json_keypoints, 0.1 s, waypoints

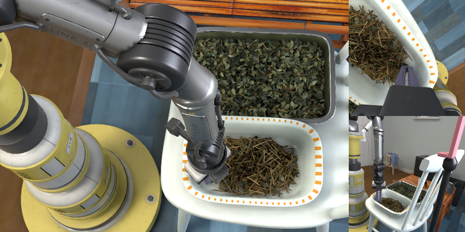R 370 -29 485, 0 0 -100, -67 -74 0, 6. Camera 425 -281 1494, -13 35 -93, 99 14 -9
{"arm": {"points": [370.5, -28.7, 604.5, 379.0, -18.9, 484.5, 361.8, -38.1, 484.5]}}

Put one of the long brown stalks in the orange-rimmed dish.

{"arm": {"points": [370.8, -28.7, 615.1, 385.4, -12.2, 495.1, 356.1, -44.9, 495.1]}}
